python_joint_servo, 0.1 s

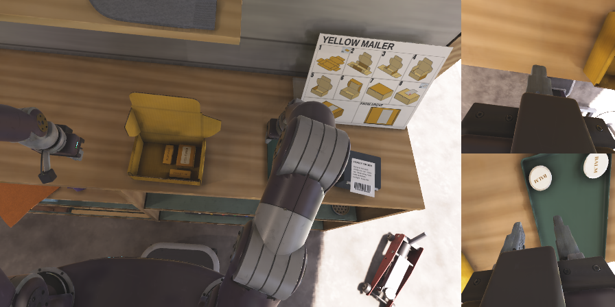R joints 18 44 7 92 7 28 -22, 525 -324 89, 17 0 -99, -2 -100 0, 46. L joints 10 27 5 123 3 18 -14, 410 248 121, 10 0 -99, -2 -100 0, 0. Torso joints 746. Base. Camera 160 -134 844, 37 -6 -93, 5 -100 8
right.servo_j([0.309, 0.771, 0.119, 1.608, 0.115, 0.481, -0.389])
right.gripper.move(0.046)
left.servo_j([0.179, 0.472, 0.092, 2.151, 0.059, 0.323, -0.252])
left.gripper.move(0.000)
torso.move(0.746)
base.move(0.000, 0.000, 0.000)

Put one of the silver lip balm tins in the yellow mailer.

right.servo_j([0.383, 0.900, 0.073, 1.429, 0.120, 0.574, -0.459])
right.gripper.move(0.050)
left.servo_j([0.179, 0.472, 0.092, 2.151, 0.058, 0.324, -0.251])
